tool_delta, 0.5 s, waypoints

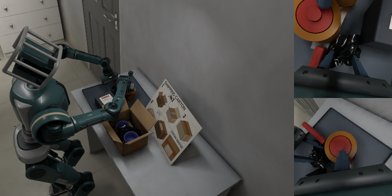R -65 1253 1357, 9 86 50, 99 0 -17, 0. L -175 1303 1410, 22 93 -30, -82 1 -57, 56. Base. Camera 1327, 4 70 72, 100 -5 0

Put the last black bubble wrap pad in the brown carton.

R496500508500499500501 L499500504499500500480 B500500500
